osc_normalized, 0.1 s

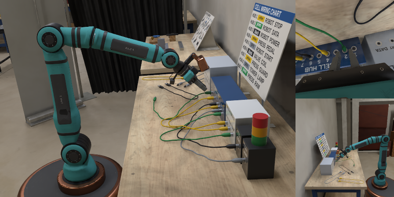R 734 89 80, 70 8 -71, -11 99 0, 26. Base. Camera 674 -1350 608, -14 92 -37, 99 12 -8

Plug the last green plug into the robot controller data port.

[-0.080, -0.023, 0.043, -0.003, 0.005, 0.096, 0.54, 0.000, 0.000, 0.000]
